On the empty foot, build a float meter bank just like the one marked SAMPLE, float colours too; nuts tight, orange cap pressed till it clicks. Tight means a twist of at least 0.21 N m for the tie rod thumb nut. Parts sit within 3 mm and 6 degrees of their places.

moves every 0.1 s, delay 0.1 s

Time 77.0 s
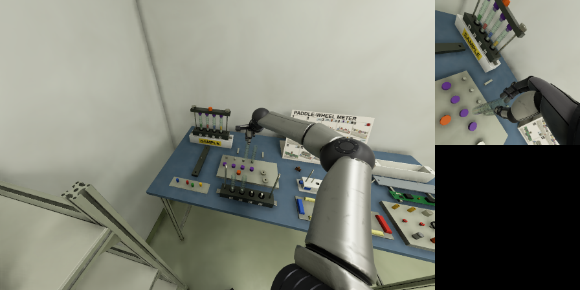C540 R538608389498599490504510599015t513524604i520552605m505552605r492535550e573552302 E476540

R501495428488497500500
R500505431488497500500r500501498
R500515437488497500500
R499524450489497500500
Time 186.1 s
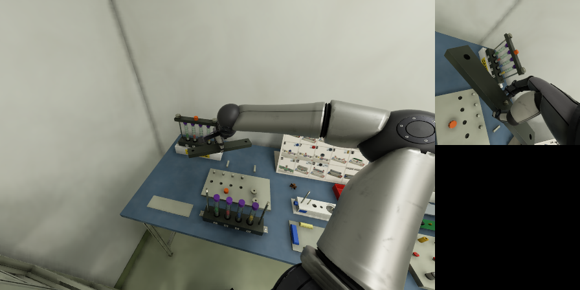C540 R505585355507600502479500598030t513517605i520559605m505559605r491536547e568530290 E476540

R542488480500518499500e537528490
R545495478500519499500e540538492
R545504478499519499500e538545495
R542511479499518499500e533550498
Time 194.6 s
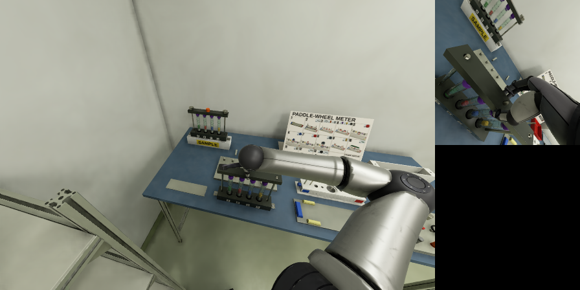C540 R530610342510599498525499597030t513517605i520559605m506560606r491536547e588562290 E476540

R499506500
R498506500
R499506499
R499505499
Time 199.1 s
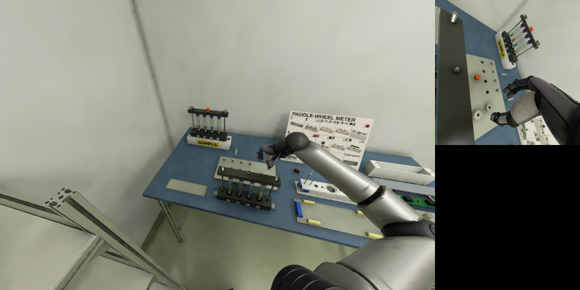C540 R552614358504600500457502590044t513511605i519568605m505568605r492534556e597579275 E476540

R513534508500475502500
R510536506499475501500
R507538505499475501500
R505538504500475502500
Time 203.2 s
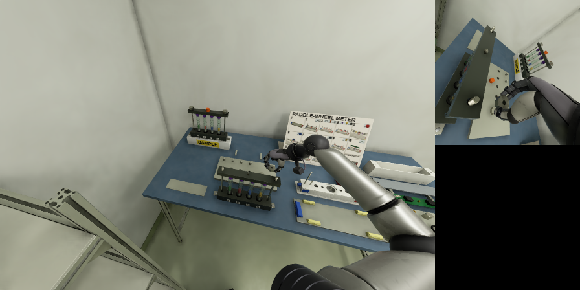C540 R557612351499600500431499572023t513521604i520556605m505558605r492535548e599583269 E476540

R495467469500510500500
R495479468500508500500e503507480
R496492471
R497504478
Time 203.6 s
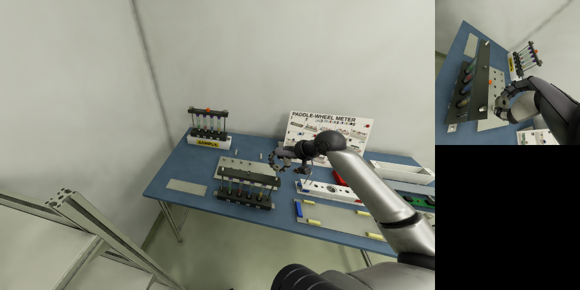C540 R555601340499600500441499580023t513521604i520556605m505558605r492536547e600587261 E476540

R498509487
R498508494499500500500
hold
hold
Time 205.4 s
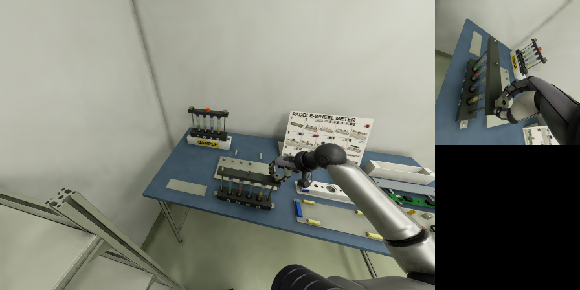C540 R556608337499600500441499581023t515521605i520556605m505557605r492537547e600589256 E476540

hold
Rt500514497
hold
R499499499
Rt500507499i499496500m500497499
R499499499500501499500t501500500i500499500m500499500
Rt500498500i500501500m500501500
Rt500497500i500503500m500503500
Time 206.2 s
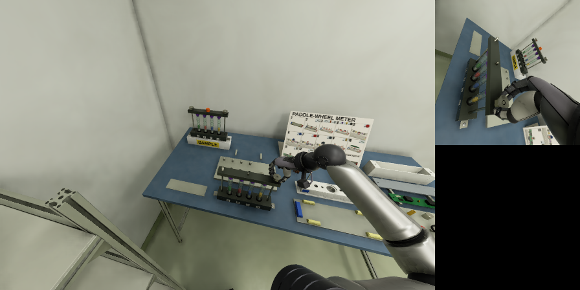C540 R556609336499600500441500581025t514520605i520558606m504558606r492537547e600589256 E476540

Rt500496500i500504500m500504500
Rt500493500i500507500m500508500r500499502
R499500500t499490500i500510500m500510500r500498505
Rr500498505
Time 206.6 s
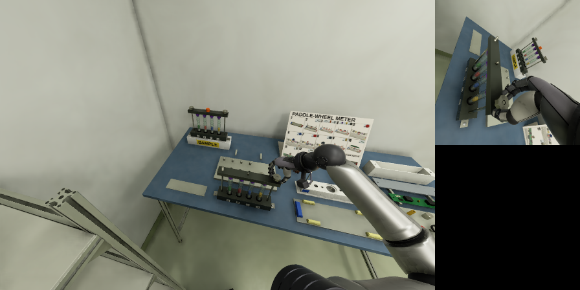C540 R556609336499600500442500581037t514514605i520564606m504564606r492536548e600589256 E476540

Rm501504500r500498505
Rr500499504
R498499501r500500503
R491500508t499500500
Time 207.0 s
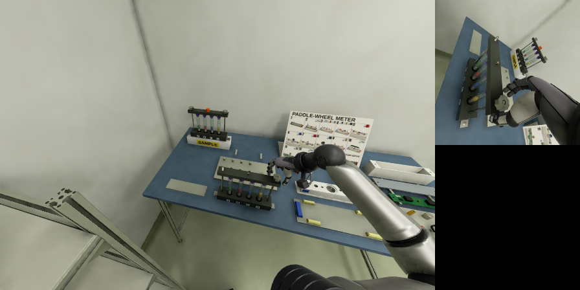C540 R556609336499600500442500581049t513508605i520570606m505570606r492534554e600589256 E476540

R484500514r500500501
R481501514
R483500509
R485500506t500504500
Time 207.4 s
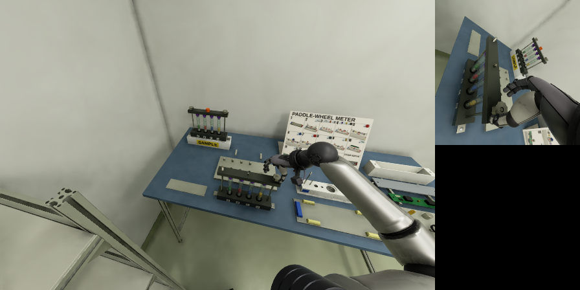C540 R552609340500600499442500581055t512502605i520570606m505570606r492534555e600586261 E476540

R485500507t501509500
R487500511t501512500
R490499515t500514500
R497500517t497514500
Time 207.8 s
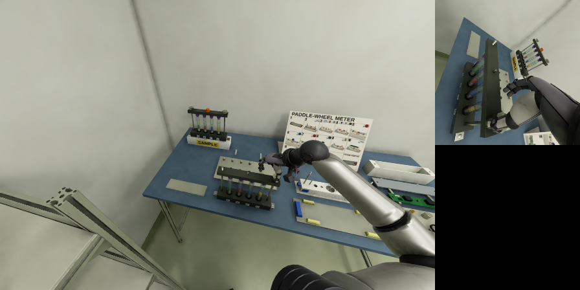C539 R548609342500600499442500581055t517502604i520570606m505570606r492534555e600584265 E476540

R504500517t495511499
R511500513500500501500t494507499
R514500507t497499500
R514499500t499495501
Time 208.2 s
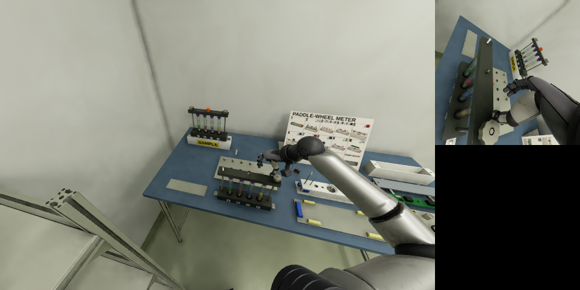C540 R549609347499600499442500581042t512516604i520570606m505570606r492534555e599583266 E476540

R513499495t500493501
R510500490t500491501
R507500486t501489501
R500500482t502487500
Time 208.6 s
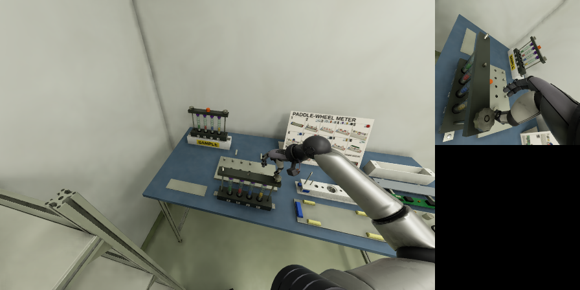C540 R553609346499600499442500581041t511516604i520570606m505570606r492534555e600584264 E476540

R494500482t504487500
R487499485t507489500
R482499490t510495500
R481499497t510501500
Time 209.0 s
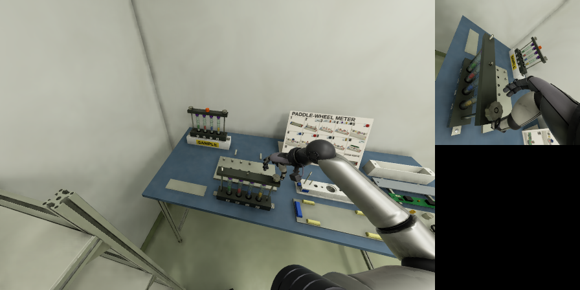C540 R552609341499600499442500581058t508499604i520570606m505570606r492534555e600586261 E476540

R483499504t509505500
R487500510t505507500
R492500514t501508500
R498500515t498507500
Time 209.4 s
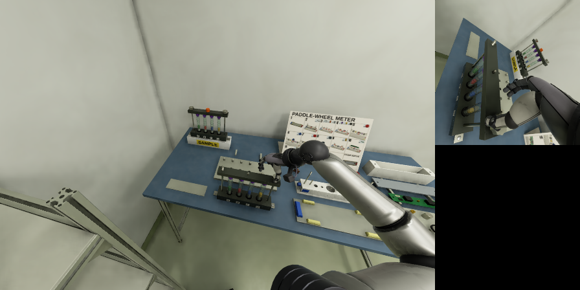C540 R548609342499600499442500581054t519503604i520570606m505570606r492534555e600584265 E476540

R504499514t497506501
R510500511t495504501
R514500508t494502501
R516501502t492499500
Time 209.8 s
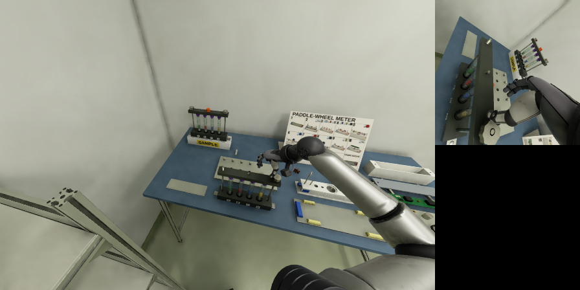C540 R549609347499600499442500581045t521512605i520570606m505570606r492534555e600583267 E476540

R516501496t490496500
R513501489t490493500
R508501485t492490500
R500500482t496489500
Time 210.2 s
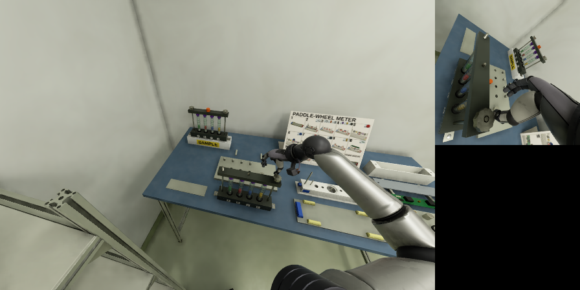C540 R553609346499600499442500581041t511516604i520570606m505570606r492534555e600584264 E476540

R493500483t501489500
R487499486t504493500
R483499490t508495500
R482499496t511500500
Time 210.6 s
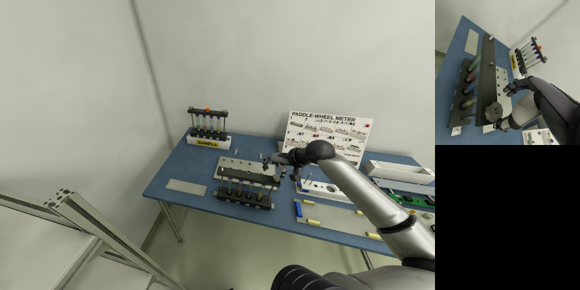C540 R552610341499600499442500581056t503501603i520570606m505570606r492534555e600586261 E476540

R482499502t512505501
R484499510t511508501
R489500515t505510500
R497500517t501510500
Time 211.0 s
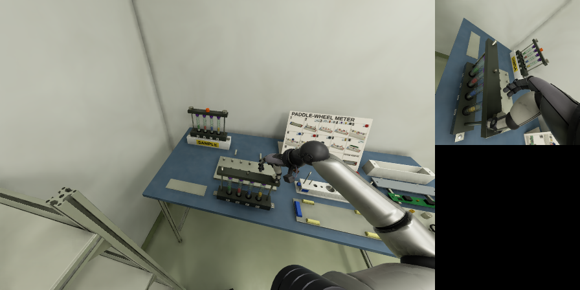C539 R548609342499600499442500581055t517502604i520570606m505570606r492534555e600584265 E476540

R505500515t498508500
R511500511t496505500
R514500507t494502500
R515501502t493499500
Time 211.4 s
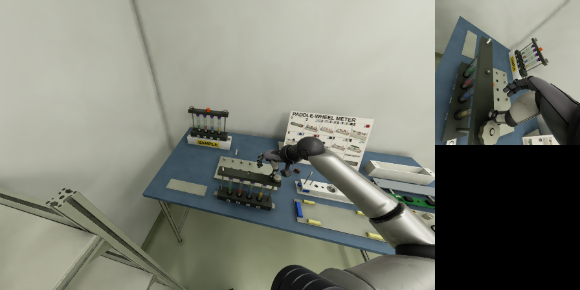C540 R549609347499600499442500581044t520513604i520570606m505570606r492534555e600583267 E476540

R515501496t492496500
R512501490t493493500
R508501485t495491501
R500500482t498489501
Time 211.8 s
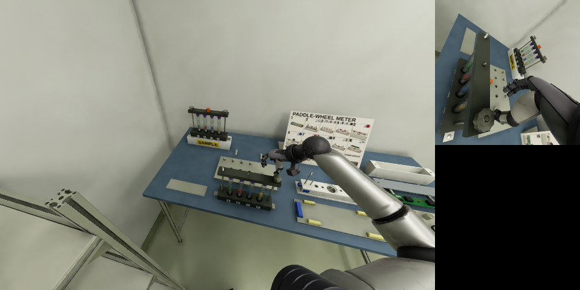C540 R554610346499600499442500581041t510516603i520570606m505570606r492534555e600585263 E476540

R493499482t501488501
R487499485t504490500
R483499490t507494500
R482499497t509499501
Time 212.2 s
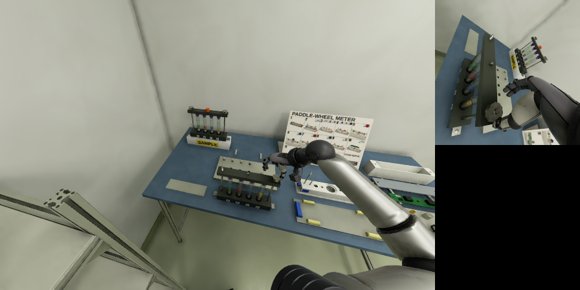C540 R552610341499600499442500581056t505501603i520570606m505570606r492534555e600586261 E476540

R482499503t510504501
R485500509t508508501
R489500514t504511500
R497500516t501512500
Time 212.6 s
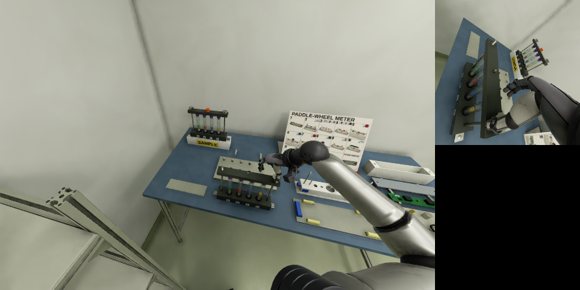C539 R548610342499600499442500581058t517499604i520570606m505570606r492534555e600584265 E476540

R504500515t498510500
R511500511t496506500
R514500507t494503500
R516501502t492500500
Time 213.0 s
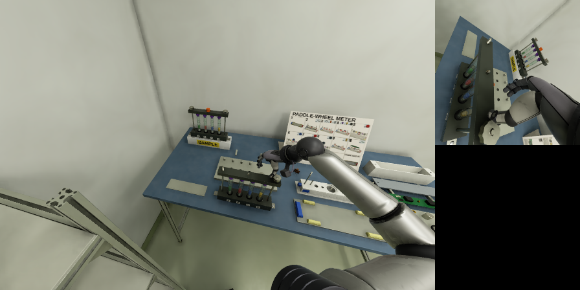C540 R549609346499600499442500581045t520512604i520570606m505570606r492534555e600583266 E476540

R516501496t491496500
R514501490t492493500
R511500484t495491501
R506500476t498489501
